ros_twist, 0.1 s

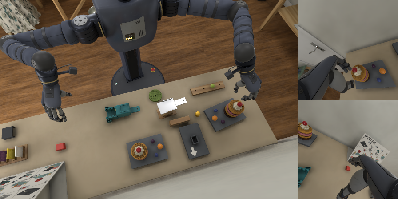R 380 -420 224, 0 0 -100, 91 -42 0, 96, tips 15 -12 123, 21 106 124, 4 106 125, -13 107 122, -28 104 102. L 618 342 189, 0 0 -100, -94 -35 0, 29, tips 15 -25 124, 24 -69 125, 6 -69 125, -10 -39 65, -21 -39 59. Camera 764 -169 932, -36 13 -92, 38 92 -2

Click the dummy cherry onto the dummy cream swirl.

right_twist: {linear: {x: 0.000, y: 0.000, z: 0.000}, angular: {x: 0.00, y: 0.00, z: 0.00}}
right_gripper: {position: 0.096}
right_thumb: {thumb_x: 0.000, thumb_y: 0.000, thumb_z: 0.000}
right_index: {index_x: 0.000, index_y: 0.000, index_z: 0.000}
right_middle: {middle_x: 0.000, middle_y: 0.000, middle_z: 0.000}
right_ring: {ring_x: 0.000, ring_y: 0.000, ring_z: 0.000}
right_little: {little_x: 0.000, little_y: 0.000, little_z: 0.000}
left_twist: {linear: {x: -0.141, y: -0.031, z: 0.114}, angular: {x: 0.00, y: 0.00, z: 0.00}}
left_gripper: {position: 0.029}
left_thumb: {thumb_x: 0.000, thumb_y: 0.000, thumb_z: 0.000}
left_index: {index_x: 0.000, index_y: 0.000, index_z: 0.000}
left_middle: {middle_x: 0.000, middle_y: 0.000, middle_z: 0.000}
left_ring: {ring_x: 0.000, ring_y: 0.000, ring_z: 0.000}
left_little: {little_x: 0.000, little_y: 0.000, little_z: 0.000}
